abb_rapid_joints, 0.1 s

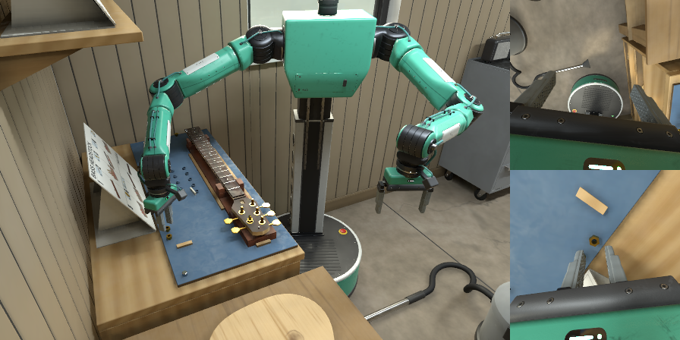R joints 53 60 -64 70 76 -76 -60, 612 -559 77, 1 0 -100, 92 -38 0, 29. L joints 68 21 -66 72 66 -98 45, 702 130 197, 0 0 -100, 0 -100 0, 110. Torso joints 791. Base. Camera 1524 -257 833, -85 -1 -52, 0 100 -2
T_ROB_R: MoveAbsJ [52.6,59.9,-64.3,70.1,75.7,-76.4,-60.0], vmax, fine, tool0;
T_ROB_R: g_MoveTo 29.3;
T_ROB_L: MoveAbsJ [68.0,21.4,-66.2,72.5,65.7,-97.6,45.1], vmax, fine, tool0;
T_ROB_L: g_MoveTo 110.0;
Set_torso [791.2];
Set_base [0.0,0.0,0.0];

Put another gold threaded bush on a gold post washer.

T_ROB_R: MoveAbsJ [51.8,59.3,-64.8,69.2,75.4,-74.8,-60.0], vmax, fine, tool0;
T_ROB_L: MoveAbsJ [68.0,21.5,-66.2,72.5,65.7,-97.5,45.2], vmax, fine, tool0;
